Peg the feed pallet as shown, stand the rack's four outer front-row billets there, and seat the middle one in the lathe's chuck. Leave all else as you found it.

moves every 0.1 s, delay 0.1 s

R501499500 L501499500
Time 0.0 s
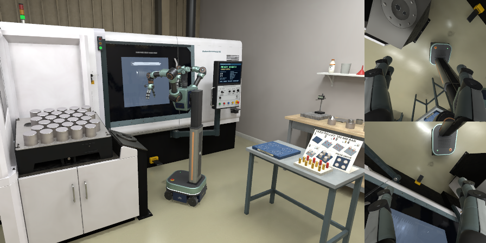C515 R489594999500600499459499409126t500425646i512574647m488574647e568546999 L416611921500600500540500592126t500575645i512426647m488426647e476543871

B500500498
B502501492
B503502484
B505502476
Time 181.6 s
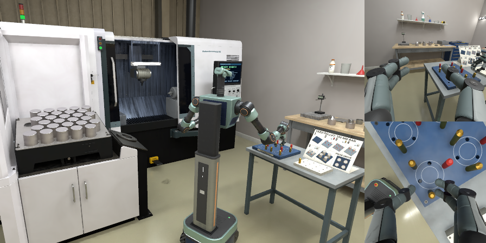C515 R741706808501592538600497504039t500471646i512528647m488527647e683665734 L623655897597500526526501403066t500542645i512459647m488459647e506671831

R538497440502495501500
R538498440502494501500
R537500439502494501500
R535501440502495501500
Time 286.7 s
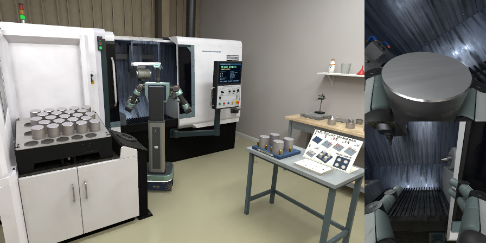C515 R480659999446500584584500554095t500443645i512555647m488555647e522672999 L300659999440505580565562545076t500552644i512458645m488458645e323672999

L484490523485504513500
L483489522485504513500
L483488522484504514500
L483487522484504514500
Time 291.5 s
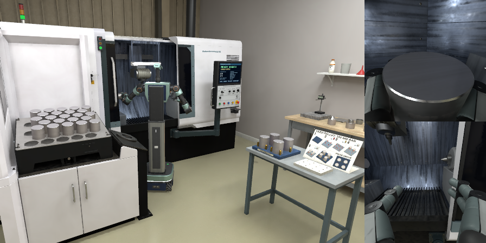C515 R480659999446500584584500554095t500443645i512555647m488555647e522672999 L258655999446519582508598482076t500553643i512460645m488460646e309652999

L507488498
L510488500
L512489500
L511489500498500501500
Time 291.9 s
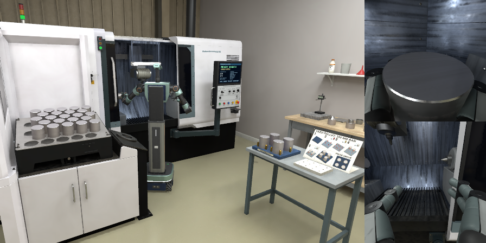C515 R479659999446500584584500554095t500443645i512555647m488555647e522672999 L258655999446520582509598482076t500553643i512460645m488460646e310652999

hold
hold
hold
hold
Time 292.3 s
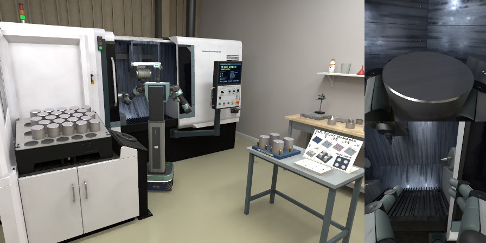C515 R480659999446500584584500554095t500443645i512555647m488555647e522672999 L260655999446520582509598482076t500553643i512460645m488460646e311653999

L502492496
L502493497498500500500
L501493497
L500490495
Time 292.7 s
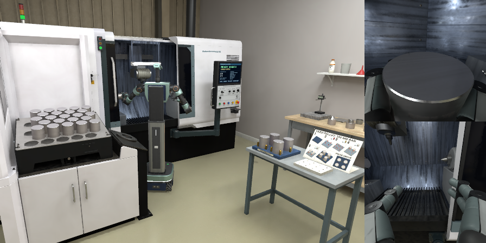C515 R480659999446500584584500554095t500443645i512555647m488555647e522672999 L259656999446520582510598483076t500553643i512460645m488460646e311653999

L499489493
L499489493
L500490493
L500490493
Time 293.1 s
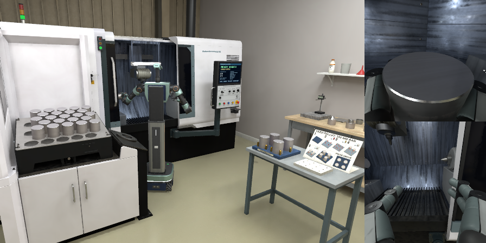C515 R480659999446500584584500554095t500443645i512555647m488555647e522672999 L257656999446520582510598483076t500553643i512460645m488460646e310652999

L499490493
L499489493
L499490492
L500490492
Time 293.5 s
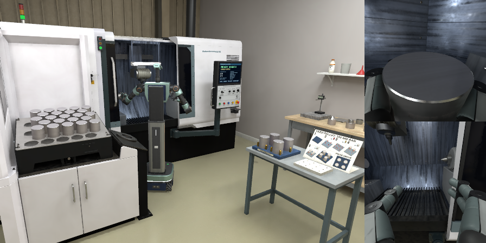C515 R480659999446500584584500554095t500443645i512555647m488555647e522672999 L255656999446520582510598483076t500553643i512460645m488460646e308651999

L499490493
L499490493
L499490493
L499490493
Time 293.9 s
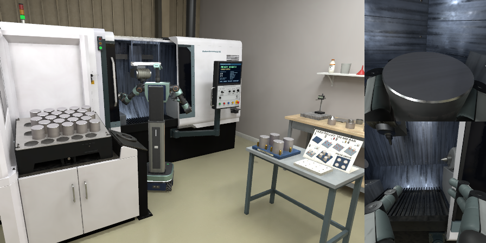C515 R480659999446500584584500554095t500443645i512555647m488555647e522672999 L253656999446520582510598483076t500553643i512460645m488460646e307651999

L498489493
L498490492
L499490492
L499490492
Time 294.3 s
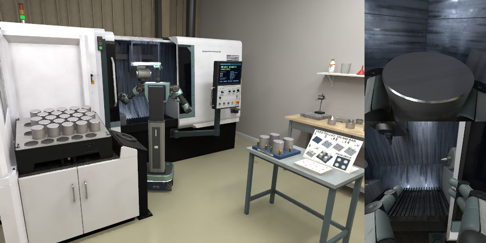C515 R480659999446500584584500554095t500443645i512555647m488555647e522672999 L251656999446520582510598483076t500553643i512460645m488460646e306650999

L499489493
L499489493
L499490493
L500490493
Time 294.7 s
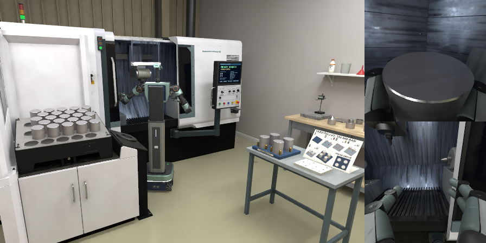C515 R480659999446500584584500554095t500443645i512555647m488555647e522672999 L249655999446520582510598483076t500553643i512460645m488460646e304649999

L500490493
L500490493
L499490492
L499490492
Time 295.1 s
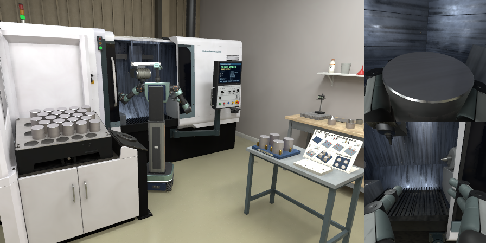C515 R480659999446500584584500554095t500443645i512555647m488555647e522672999 L247656999446520582510598483076t500553643i512460645m488460646e303648999

L499489492
L499490492
L499490492
L499491492
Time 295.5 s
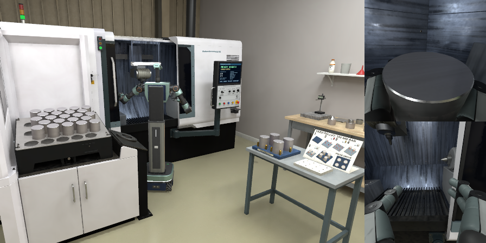C515 R480659999446500584584500554095t500443645i512555647m488555647e522672999 L245655999446520582510598483076t500553643i512460645m488460646e302647999

L499490492
L498490492
L498490492
L499491492
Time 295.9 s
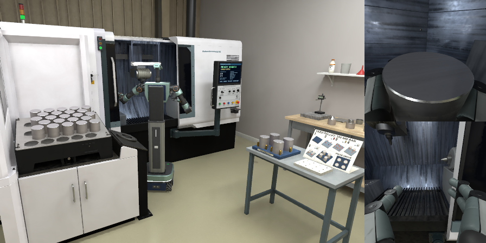C515 R480659999446500584584500554095t500443645i512555647m488555647e522672999 L242655999446520582510598483076t500553643i512460645m488460646e301646999

L499491492
L498490491
L498490491
hold
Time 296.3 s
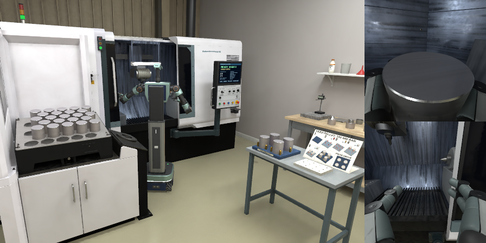C515 R480659999447500585585500553095t500443645i512555647m488555647e522672999 L242655999446519582510598483076t500554643i512460645m488460646e300645999

hold
L499493491
L500495490
L500497489
L500499489
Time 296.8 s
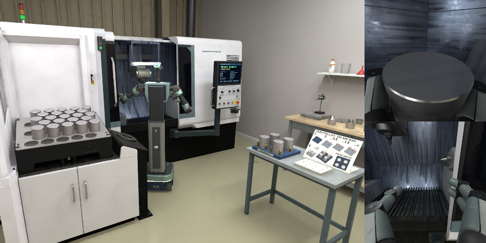C515 R480659999446500584584500554095t500443645i512555647m488555647e522672999 L242656999446519582510598483076t500553643i512460645m488460646e300645999

hold
hold
hold
L504498495500500500500t500469498i500518498m500519498
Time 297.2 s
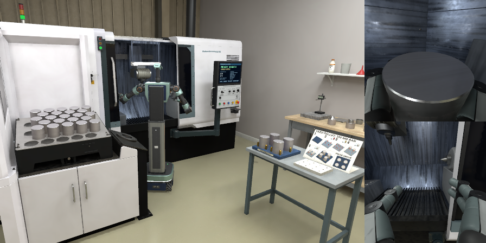C515 R480659999446500584584500554095t500443645i512555647m488555647e522672999 L243657999446519582510598483076t500553643i512460645m488460646e300646999

L511498498t500489501i500506500m500506500
L519497502t500501500i500499500m500499500
L527495506t500501500i500498500m500498500
L534496509t500501500i500497500m500497500
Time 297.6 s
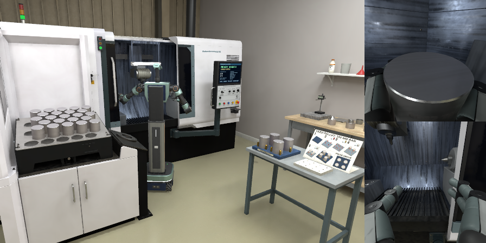C515 R478659999446500584584500554095t500443645i512555647m488555647e522672999 L244657999446518582509598485083t500559643i512458646m488458646e302647999

L535499510499498499500t500499501i500496500m500497500
L531508504499494498500t500503502i500484500m500483500
L524520496499489497500t500509503i500479501m500477500
L519529491499486497500t500507502m500482500
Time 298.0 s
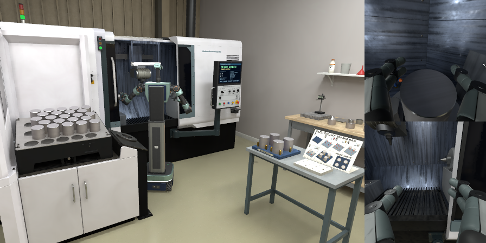C515 R481659999446499584584500554095t500443645i512555647m488555647e522672999 L258657999443518580509598485097t500563644i512449646m488448647e307652999

L518529490499485498500t500501501m500492500
L515523489500487499500t500496500i500498500m500499500
L512518488500489500500
L502509488500493500500
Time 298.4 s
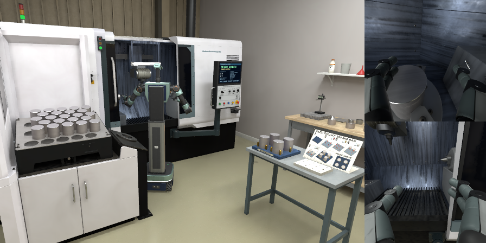C515 R480659999446500584584500554095t500443645i512555647m488555647e521673999 L263667999429519568514598487113t500566645i512436647m488436647e317660999

L494504489
L493500492
L496500496
L499499499500499500500
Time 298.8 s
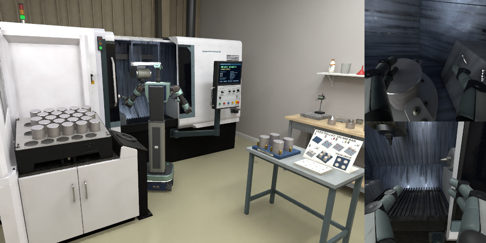C515 R481659999446499584584500554095t500443645i512555647m488555647e521673999 L262669999426519565515598488112t500565645i512436647m488436647e318662999

hold
hold
hold
hold
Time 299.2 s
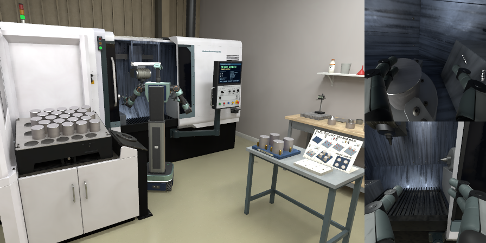C515 R481659999446500584584500554095t500443645i512555647m488555647e521673999 L262669999426519564515598488112t500565645i512436647m488436647e318662999

hold
L499500499
L499501500
L499500500
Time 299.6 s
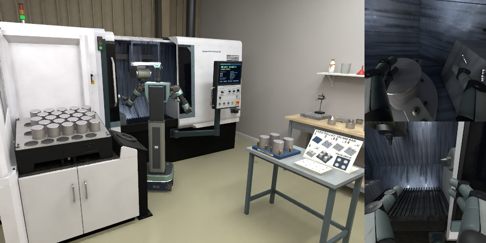C515 R481659999446499584584500554095t500443645i512555647m488555647e521673999 L261670999426519564515598488112t500565645i512436647m488436647e318662999

hold
hold
hold
L499498497
L497498496
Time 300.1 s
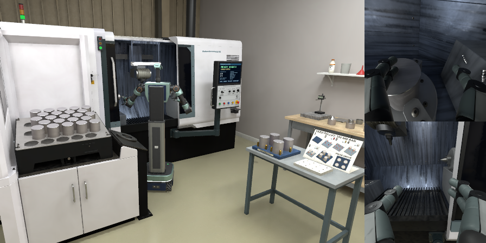C515 R481659999446499584584500554095t500443645i512555647m488555647e521673999 L261670999426519564515598488112t500565645i512436647m488436647e318662999

L496498496
L495498495
L493498495500500499500
L491499494
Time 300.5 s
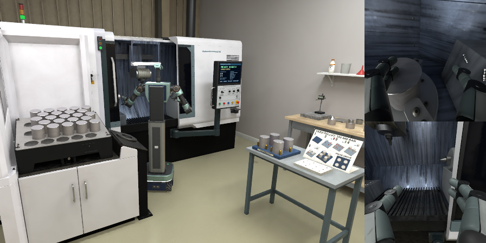C515 R481659999446499584584500554095t500443645i512555647m488555647e522673999 L261669999426519565514598487111t500565645i512436647m488437647e317661999

L489499493m500498500
L487499493m500497500
L486499492
L487499493m500495499
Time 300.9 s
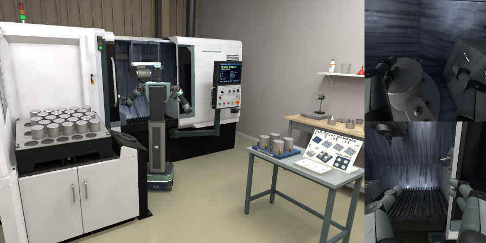C515 R482659999447499584584500553095t500443645i512555647m488555647e522673999 L260669999427519566513598486111t500565645i512436647m488439647e316660999

L497501498501499499500
L498501498501498498500m500493499
hold
Lm500495499
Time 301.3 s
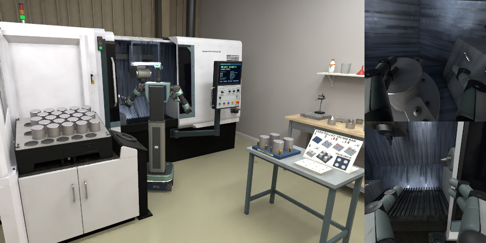C515 R481659999446499584584500554095t500443645i512555647m488555647e522672999 L260670999427519566512598486112t500565645i512436647m488437647e316661999

hold
hold
L507496500502498497500t500493500i500505499m500503499
L519493503t500487501i500511500m500510500
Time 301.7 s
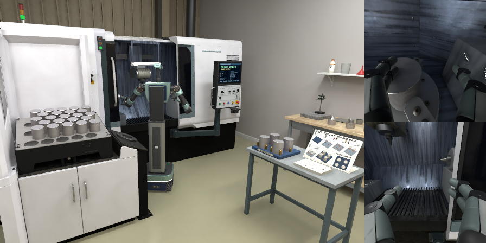C515 R481659999446499584584500554095t500443645i512555647m488555647e522673999 L260670999427519565513598486112t500565645i512436647m488436647e316661999

L531485503504499494500t500488500i500512500m500512500
L536477500507499491500t500492500i500512500m500512500
L535466495511498484500t500496500i500512500m500512500
L531459489514498479500t500497500i500512500m500512500
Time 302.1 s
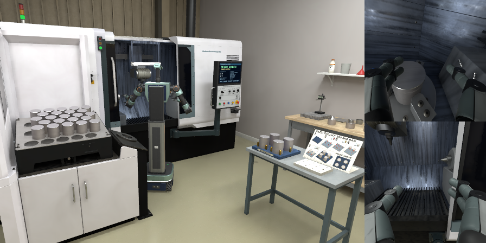C515 R480659999446500584584500554095t500443645i512555647m488555647e521673999 L272663999427522565523597493085t500552645i512450647m488449647e320663999

L527453484516497476500t500495500i500512500m500512500
L526454482516497476500t500493500i500505500m500510500
L525454482517497476500t500491500i500505500m500505500
L525454482517498476500t500491500m500503500
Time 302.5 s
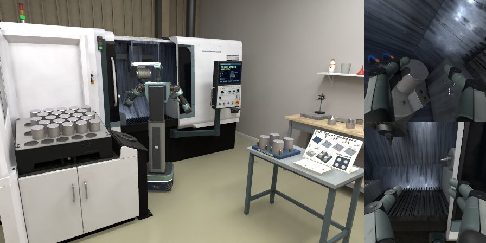C515 R480659999446499584584500554095t500443645i512555647m488555647e521673999 L283646999433530568553583515068t500546646i512461647m488462647e315660999

L524454483517498476500t500501500i500501500m500501500
L525453482516497475500t500493499i500509499m500509499
L525454482516497475500t500497500i500501500m500501500
L525453482516497476500t500492499i500505499m500505499
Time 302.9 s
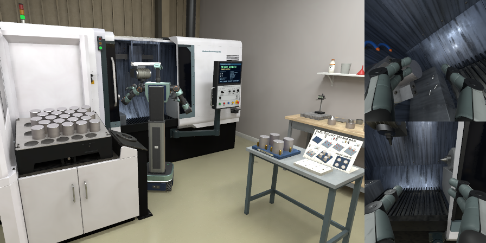C515 R481659999446499584584500554095t500443645i512555647m488555647e521673999 L294628999442535574576555534056t500540645i512466646m488467646e306651999

L524455482516497476500t500498500i500497500m500497500
L523457483516498477500
L520463486514498480500
L517469488511498483500
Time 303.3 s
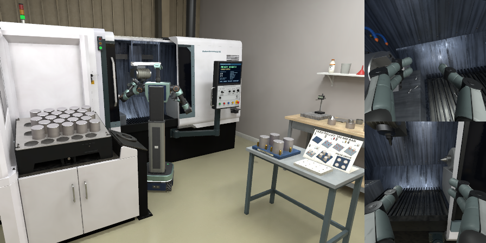C515 R481659999446499584584500554095t500443645i512555647m488555647e521673999 L304610999451535580587518545054t500536645i512465646m488465646e299641999

L513478492508499488500
L509485494506499492500
L504492496
L501496498501500498500
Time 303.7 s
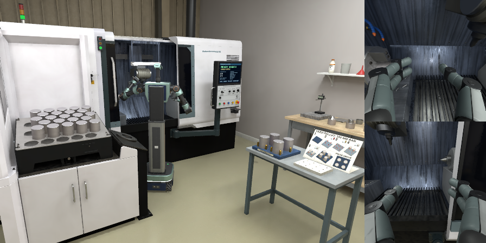C515 R481659999446499584584500554095t500443645i512555647m488555647e521673999 L309602999455534583588499548055t500536645i512465646m488465646e298637999

hold
hold
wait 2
L501500499
hold
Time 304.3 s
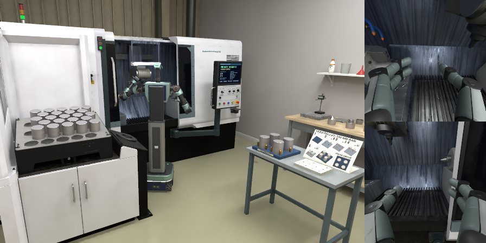C515 R481659999446499584584500554095t500443645i512555647m488555647e521673999 L309602999456534583588498548055t500536645i512465646m488465646e298637999

L501499499
hold
hold
hold
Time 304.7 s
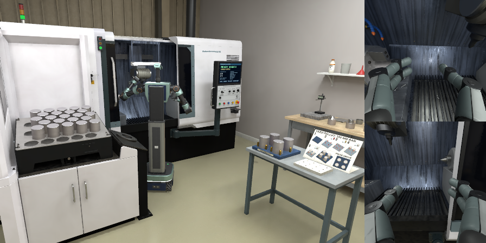C515 R481659999446500584584500554095t500443645i512555647m488555647e521673999 L309602999456534583588499548055t500536645i512465646m488465646e299637999

B499497498
B496490496
B490480492
B484468488
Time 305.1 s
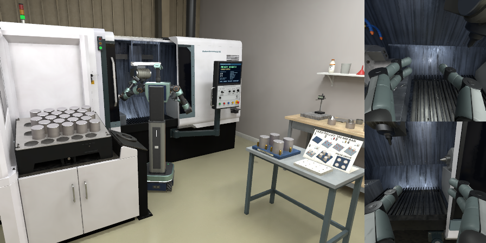C515 R483659999447500585585500553095t500443645i512555647m488555647e523673999 L311602999456535583588498547055t500536645i512465646m488465646e301637999

B479459484
B476451481
B472445478
B470440476
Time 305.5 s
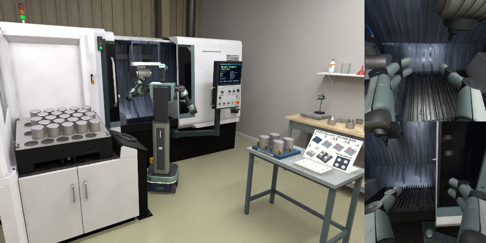C515 R508659999451499587587500549095t500443645i512555647m488555647e539672999 L337601999460534585590499543055t500536645i512465646m488465646e318637999

L498501500 B468437475
B469438475
B469440476
B471444478
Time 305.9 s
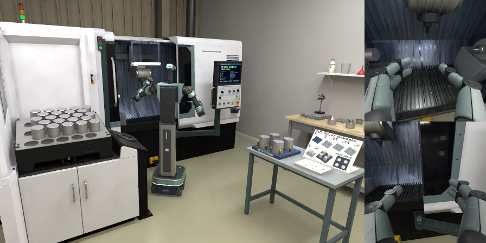C515 R541659999457500590590500543095t500443645i512555647m488555647e563673999 L371602999466534588593499536055t500536645i512465646m488465646e346637999

B475450480
B478456482
B483466486
B488476491
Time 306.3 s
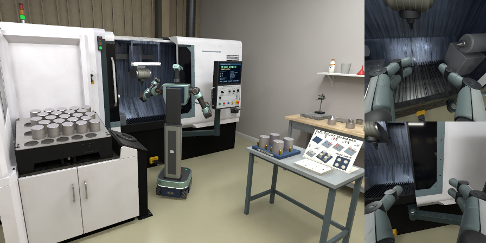C515 R567659999462499593593500538095t500443645i512555647m488555647e582673995 L399601999471534589595499531055t500536645i512465646m488465646e370638999

B495488495
hold
hold
hold
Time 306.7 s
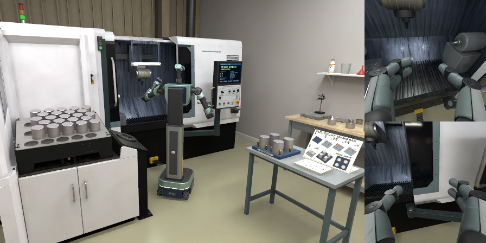C515 R572659999464499593593500536095t500443645i512555647m488555647e587673989 L405601999472534590595499530055t500536645i512465646m488465646e377638999

hold
hold
hold
hold
